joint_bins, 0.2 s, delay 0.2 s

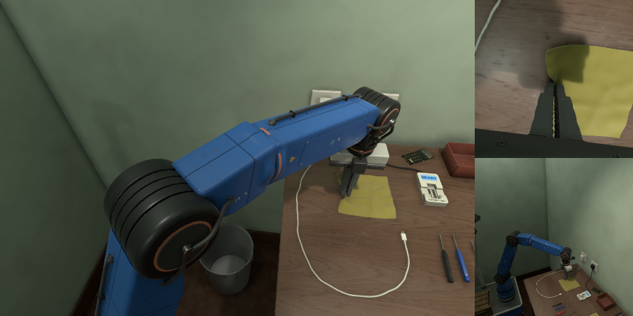R joints 43 21 82 0 76 -43, 810 -569 773, 0 -1 -100, 1 -100 1, 4. Camera 253 -389 1449, 68 15 -71, 16 -99 -5

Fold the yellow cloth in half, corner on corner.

129 128 124 128 132 127 10
